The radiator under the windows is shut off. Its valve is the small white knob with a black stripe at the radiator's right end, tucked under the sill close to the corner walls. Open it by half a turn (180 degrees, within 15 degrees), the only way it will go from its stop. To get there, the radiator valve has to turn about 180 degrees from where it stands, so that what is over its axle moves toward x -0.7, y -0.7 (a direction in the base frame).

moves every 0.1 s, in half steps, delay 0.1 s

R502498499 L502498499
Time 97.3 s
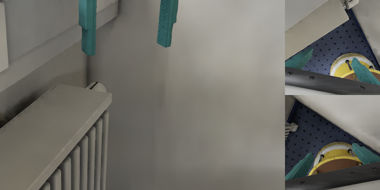C525 R587562427501600499588500548110e596406419 L496546383500600500588500548110e518398352

L503500503
L505506514503504500500
R503500500 L509514532508510501500e493516519
L514526552514514501500e494524532
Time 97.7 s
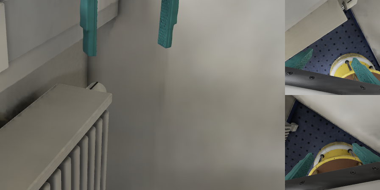C525 R587562427501600499588499548110e596406419 L497547386500600502589499546110e518399353

L515536572518520503500e491534545
L513542584521524506500e492542555
L508548591522526510500e494548563
L504552592521530518500
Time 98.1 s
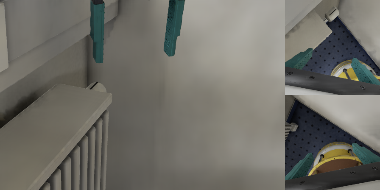C525 R587562427501600499587499548110e596406419 L499558405498598518596497528110e516408366

L496554589518530527500
L490554580515530532500e513560579
L483550568509532537500e516562573
L475546551502530541500e525560574
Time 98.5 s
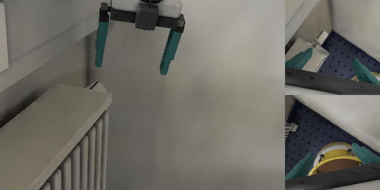C525 R587562427501600499587499548110e596406419 L497570423482594530598517505110e518421382

L473540539496526544500e531558571
L474532525493524543500e533554565
L476524515490522540500e533548556
L480516507489516533500e530540546
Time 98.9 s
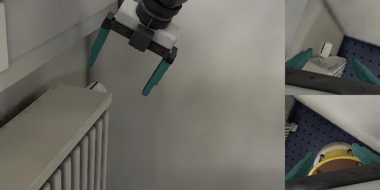C525 R587562428501600499587499548110e596406419 L492577429462587531589543487110e523430393

L484508503490512525500e525530534
L490502501493508517500e517520522
Le508512512
L502498499500500503500
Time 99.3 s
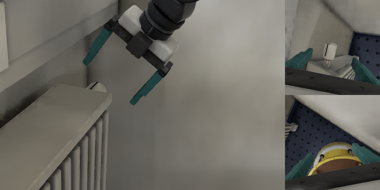C525 R587562428501600499587499548110e596406419 L488580430451582530580556477110e528436400

L502498499
hold
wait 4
L502496499
hold
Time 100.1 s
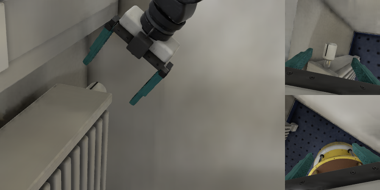C525 R587562428501600499587500548110e596406419 L489579430451582529579556477110e528436401

hold
L500502500500500500460
L488514508500500500460
L475530517500500500460
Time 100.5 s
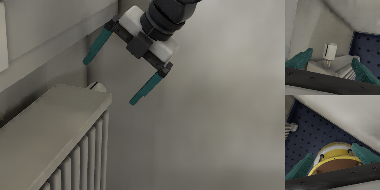C525 R587562427501600499587500548110e596406419 L488580430451582529579556477110e528436401

L466542522
L463548524
L467544521500500500477
L475534517
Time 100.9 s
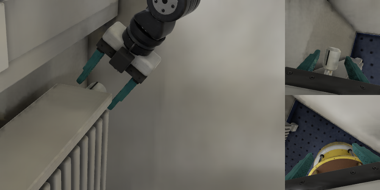C525 R587562428501600499587500548110e596406419 L480590435451582529580556477068e527446402

L484524512e493534498
L491516505501500502500
L497508500
hold
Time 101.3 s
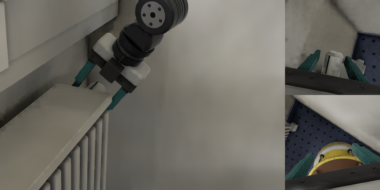C525 R587562427501600499587500548110e596406419 L477596437451582529580556477068e525454402

hold
L500496500500500500460
L500496500500500500460
L502496499500500500460
hold
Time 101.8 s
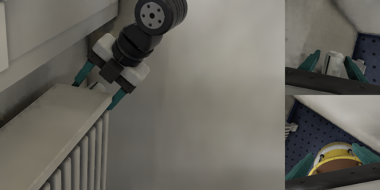C525 R587562428501600499587500548110e596406419 L476595437451582529580556477068e525454402

L503498500500500500460
L500498500501500502460
L498496501501500502490
L500498500500500500490
